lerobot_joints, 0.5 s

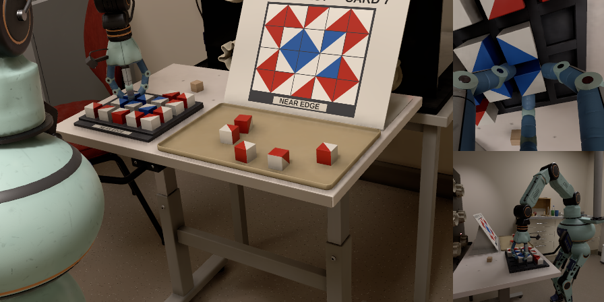R joints -26 56 80 -7 37 -13, 511 260 763, 2 -1 -100, 72 69 1, 35, tips 0 -26 147, 21 13 147, -23 13 147. Torso joints 281. Base. Camera -538 -780 1312, 72 52 -45, 55 -83 -9
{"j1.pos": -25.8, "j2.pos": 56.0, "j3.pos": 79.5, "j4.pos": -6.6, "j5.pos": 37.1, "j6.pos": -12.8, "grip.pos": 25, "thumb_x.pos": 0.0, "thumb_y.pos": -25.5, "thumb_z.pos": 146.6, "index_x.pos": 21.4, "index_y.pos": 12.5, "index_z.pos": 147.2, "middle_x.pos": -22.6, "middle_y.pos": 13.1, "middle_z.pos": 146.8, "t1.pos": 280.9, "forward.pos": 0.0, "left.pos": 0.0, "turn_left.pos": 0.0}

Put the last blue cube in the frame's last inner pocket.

{"j1.pos": -25.8, "j2.pos": 55.9, "j3.pos": 79.4, "j4.pos": -6.6, "j5.pos": 37.3, "j6.pos": -12.8, "grip.pos": 32, "thumb_x.pos": 0.0, "thumb_y.pos": -30.5, "thumb_z.pos": 146.8, "index_x.pos": 26.8, "index_y.pos": 15.8, "index_z.pos": 147.3, "middle_x.pos": -27.1, "middle_y.pos": 15.5, "middle_z.pos": 146.9, "t1.pos": 280.9, "forward.pos": -0.2, "left.pos": 0.1, "turn_left.pos": 0.0}
